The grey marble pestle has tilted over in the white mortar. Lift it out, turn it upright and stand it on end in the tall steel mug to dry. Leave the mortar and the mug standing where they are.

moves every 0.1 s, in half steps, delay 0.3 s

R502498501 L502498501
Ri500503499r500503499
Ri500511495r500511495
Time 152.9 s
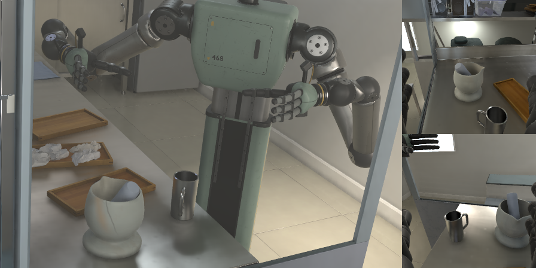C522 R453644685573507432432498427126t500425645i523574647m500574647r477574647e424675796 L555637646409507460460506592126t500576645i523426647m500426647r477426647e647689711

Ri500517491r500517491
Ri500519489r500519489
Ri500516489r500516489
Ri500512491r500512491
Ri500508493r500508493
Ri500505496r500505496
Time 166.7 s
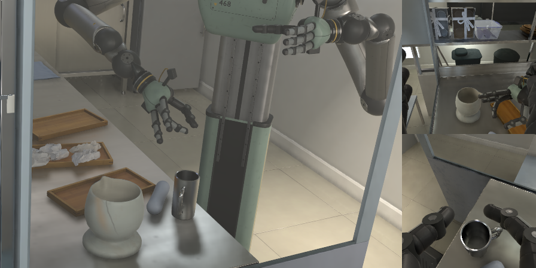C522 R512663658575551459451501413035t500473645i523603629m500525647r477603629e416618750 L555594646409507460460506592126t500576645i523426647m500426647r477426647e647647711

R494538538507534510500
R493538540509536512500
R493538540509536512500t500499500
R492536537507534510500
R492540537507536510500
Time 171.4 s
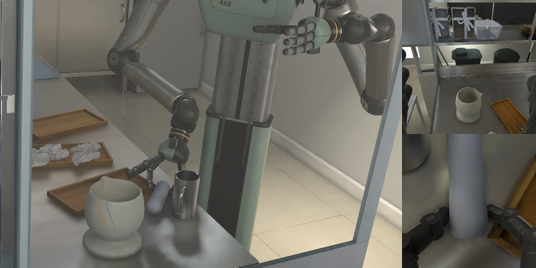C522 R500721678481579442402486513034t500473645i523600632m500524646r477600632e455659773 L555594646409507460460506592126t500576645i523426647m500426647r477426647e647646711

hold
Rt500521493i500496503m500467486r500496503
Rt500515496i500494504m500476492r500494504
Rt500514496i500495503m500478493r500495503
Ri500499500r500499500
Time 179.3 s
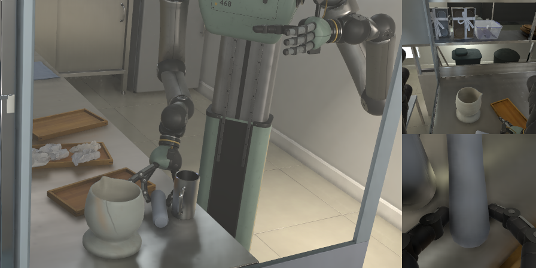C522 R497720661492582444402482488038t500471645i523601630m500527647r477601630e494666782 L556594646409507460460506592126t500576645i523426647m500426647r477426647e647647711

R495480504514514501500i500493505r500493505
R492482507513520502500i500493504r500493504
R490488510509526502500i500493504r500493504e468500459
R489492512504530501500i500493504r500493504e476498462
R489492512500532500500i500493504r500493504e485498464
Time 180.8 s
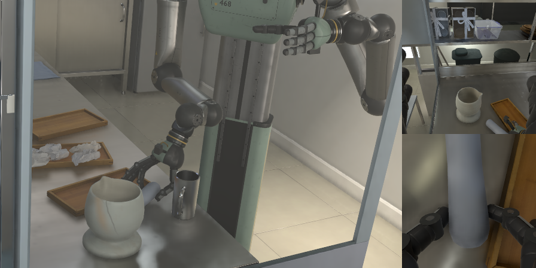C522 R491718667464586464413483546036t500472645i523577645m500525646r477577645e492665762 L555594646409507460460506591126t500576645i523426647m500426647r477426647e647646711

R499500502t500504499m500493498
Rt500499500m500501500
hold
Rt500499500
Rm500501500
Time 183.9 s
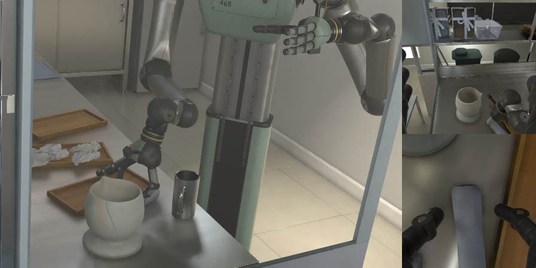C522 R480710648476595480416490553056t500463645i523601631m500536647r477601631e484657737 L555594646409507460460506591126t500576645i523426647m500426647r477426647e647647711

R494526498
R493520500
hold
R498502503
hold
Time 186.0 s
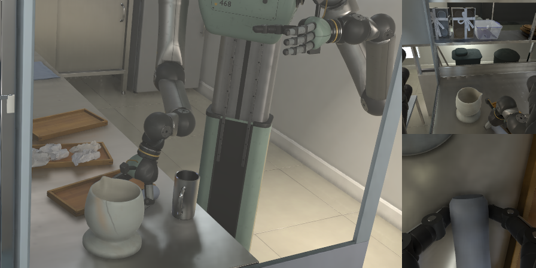C522 R478721646476595480415489552033t500474644i523590639m500525646r477590639e494659740 L555594646409507460460506591126t500576645i523426647m500426647r477426647e647647711

R499496504i500498501r500494503
Ri500496502r500496502
Rr500496501
hold
Ri500497501
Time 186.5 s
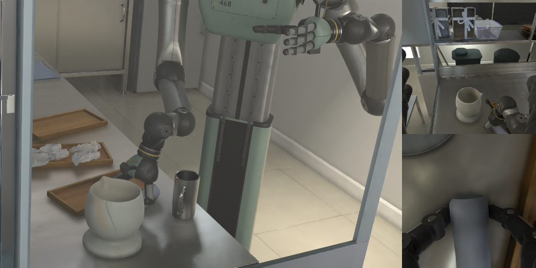C522 R479720646476595480415490552033t500474644i523584642m500525646r477581644e494659740 L555594646409507460460506592126t500576645i523426647m500426647r477426647e647647711

R500490503493498502500
R502478504482498507500
R504470505473498512500i500498501
R506464509469496514500
R507464510468496513500
R507466510468496513500e500516567
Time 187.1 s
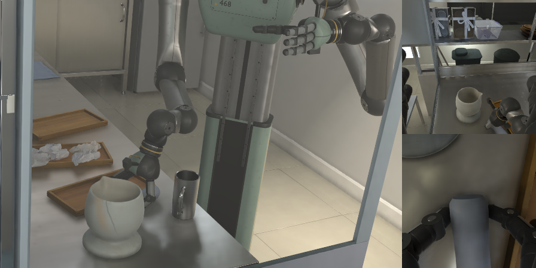C522 R479718646473592472415491552033t500474644i523579645m500525646r477577645e495660743 L555594646409507460460506592126t500576645i523426647m500426647r477426647e647647711

R509468512466494512500
R509470514466494512500
R511470518466492512500
R511472518467490510500
R512472521466490509500
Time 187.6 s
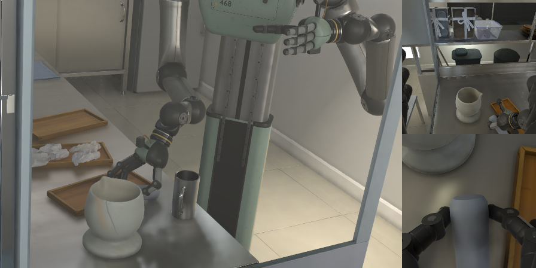C522 R481709648464575445414496550033t500474644i523578645m500525646r477577645e495665762 L555594646409507460460506592126t500576645i523426647m500426647r477426647e647646711

R514472525467490510500
R519470532470488510500
R524466538473486510500e464494558
R522464544480486507500
R521462546489488504500
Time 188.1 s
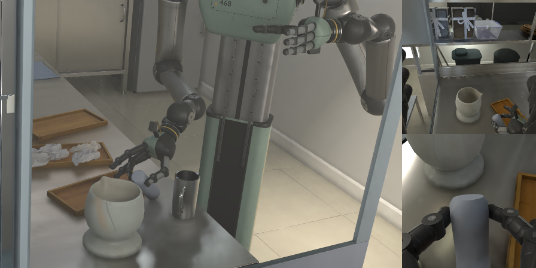C522 R485700653463551422410501543033t500474644i523577645m500525646r477577645e492666781 L555594646409507460460506592126t500576645i523426647m500426647r477426647e647646711

R516466542496492502500
R512474537
R508482526500498500500
R503490512
hold
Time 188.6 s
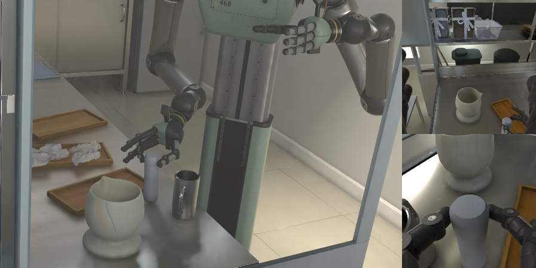C522 R490691664469539413406501534032t500475644i523577645m500525646r477577645e485664796 L555594646409507460460506592126t500576645i523426647m500426647r477426647e647646711

hold
hold
hold
hold
hold
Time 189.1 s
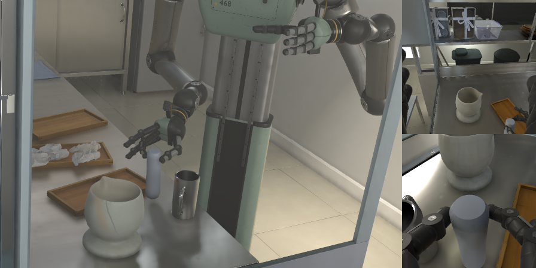C522 R491690666470539413406501533032t500475644i523577645m500525646r477577645e485663799 L555594646409507460460506592126t500576645i523426647m500426647r477426647e647646711

hold
R498480503500498500500
R499458504498496499500
R501438506497494500500
R502426504497490500500e480498500
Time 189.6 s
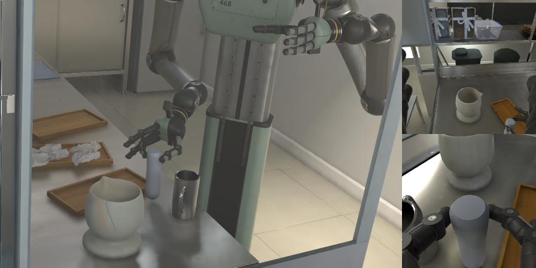C522 R491690666470539413406501533032t500475644i523577645m500525646r477577645e485663799 L555594646409507460460506592126t500576645i523426647m500426647r477426647e647646711

R503418502496488502500e474498498
R505418504496488502500e478498496
R510418500496486502500e483500492
R515418496496486502500
R524424491496486502500
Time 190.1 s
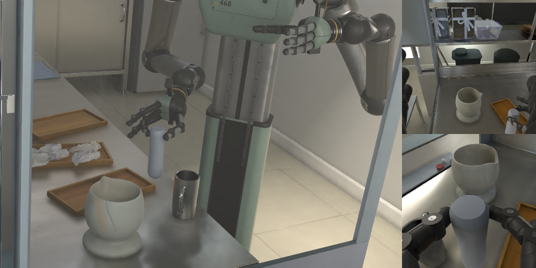C522 R492671666477536410403501525032t500475644i523577645m500525646r477577645e481662800 L555594646409507460460506592126t500576645i523426647m500426647r477426647e647646711

R538432483494486501500
R553452472494486501500
R561476466496488502500
R559502464499490502500
R554518468
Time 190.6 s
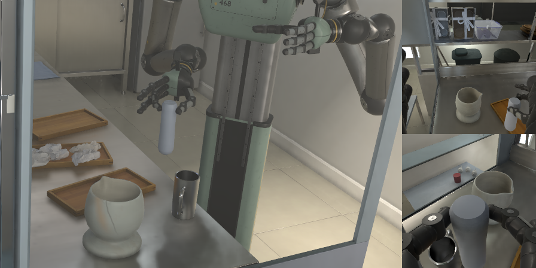C522 R499652663489533406401500512032t500475644i523577645m500525646r477577645e481664795 L555594646409507460460506591126t500576645i523426647m500426647r477426647e647646711

R540522477498498499500e512504477
R526518489498498499500e501502486
R510510497
hold
hold
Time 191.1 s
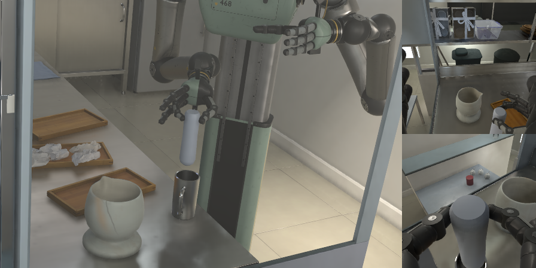C522 R514655654494531405400500506032t500475644i523577645m500525646r477577645e489666785 L556594646409507460460506591126t500576645i523426647m500426647r477426647e647646711

hold
R500512503497500500500
R500526503494500501500
R499532504
R498530506497500500500
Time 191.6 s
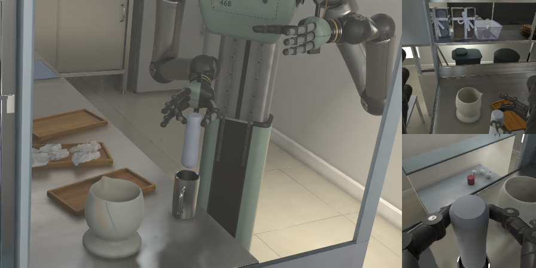C522 R515656653495531405400500506032t500475644i523577645m500525646r477577645e489666785 L555594646409507460460506592126t500576645i523426647m500426647r477426647e647646711

R498536506
R499542504
R498548503
R498556503
R498562503e487500500
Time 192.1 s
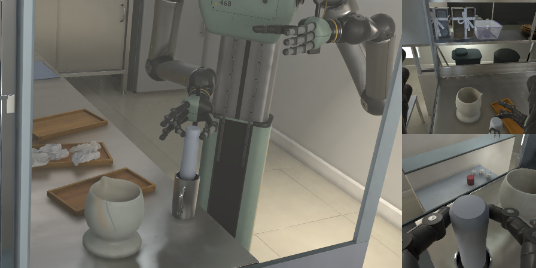C522 R515666653494528404400499506032t500475644i523577645m500525646r477577645e485665788 L555594646409507460460506592126t500576645i523426647m500426647r477426647e647646711

R498560503e490500497
R499550504e494500498
R499540504
R499530504
R498520503
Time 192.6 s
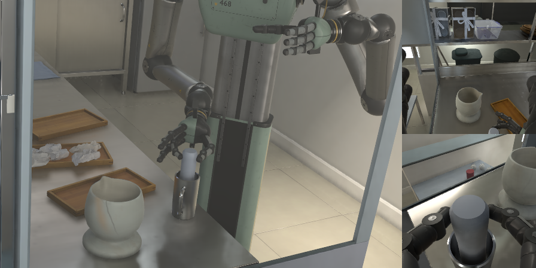C522 R515683653494528404400499506032t500475644i523577645m500525646r477577645e482665789 L555594646409507460460506591126t500576645i523426647m500426647r477426647e647647711

R500514503
R499512502
hold
hold
hold
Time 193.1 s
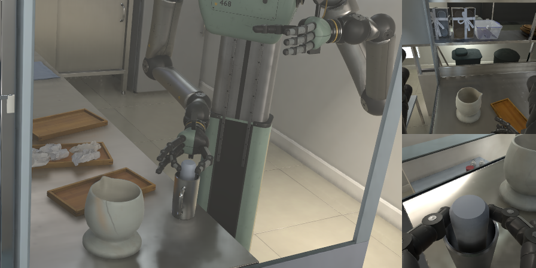C522 R515690653494528404400499506032t500475644i523577645m500525646r477577645e482665789 L555594646409507460460506591126t500576645i523426647m500426647r477426647e647646711

Rt500511497m500481494
Rt500499500m500499500
Rm500501500
hold
R499498504t500500499
Rt500499500i500502499m500501500r500502499
R499498502t500495500i500505498m500504500r500505498
R499494504t500490501i500514492m500509500r500514493
R500484517t500488501i500515491m500511500r500514492
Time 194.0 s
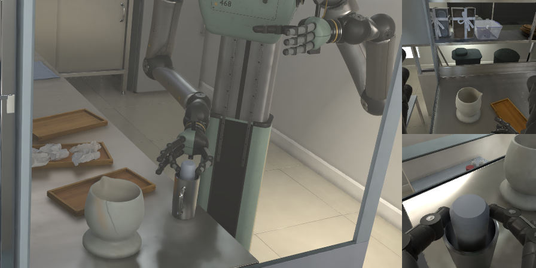C522 R515690653494528404400499506037t500473644i523577645m500527647r477577645e483665789 L555594646409507460460506592126t500576645i523426647m500426647r477426647e647647711

R500470533t500487500i500513491m500511500r500516490
R502452551t500488500i500512492m500511500r500512491
R504440565t500491500i500509493m500508500r500508494
R503436572i500506495r500505496
R503436570i500503497e490482553
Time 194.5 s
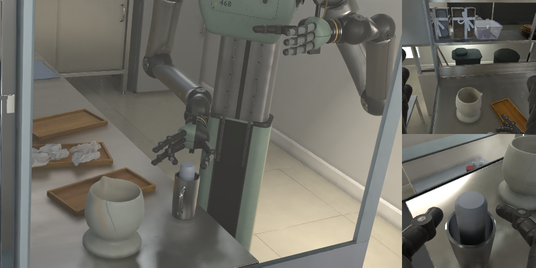C522 R515686658494528404400499506062t500460645i523594636m500539647r477596635e482665792 L555594646409507460460506592126t500576645i523426647m500426647r477426647e647647711

R501448556e492484541
R500464537
R500480520
R500494507i500501500
hold
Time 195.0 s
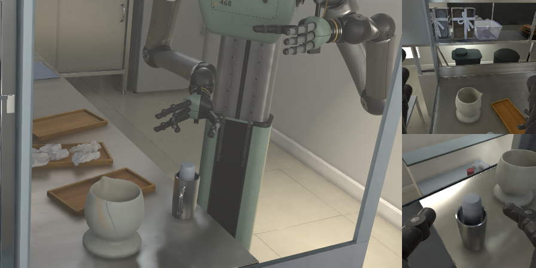C522 R516670675494529404400499506075t500453645i523602629m500545647r477602629e480660806 L555594646409507460460506592126t500576645i523426647m500426647r477426647e647646711

hold
hold
hold
hold
hold
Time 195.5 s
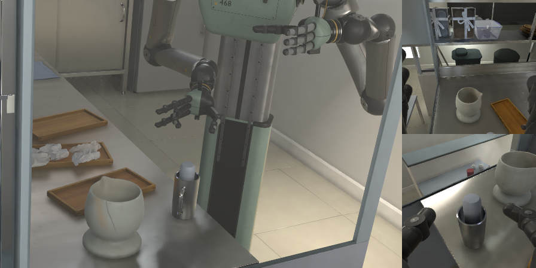C522 R516669676494528404400499506075t500453645i523603629m500545647r477602629e481659809 L555594646409507460460506592126t500576645i523426647m500426647r477426647e647646711

hold
hold
hold
hold
hold
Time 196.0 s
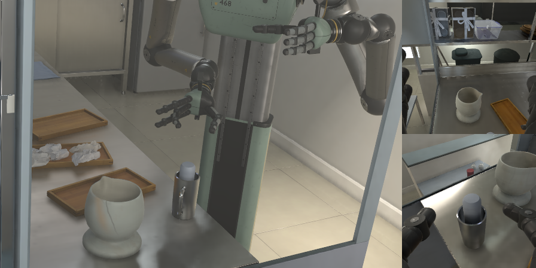C522 R516669676494528404400499506075t500453645i523603629m500545647r477602629e481659809 L555594646409507460460506592126t500576645i523426647m500426647r477426647e647646711

done
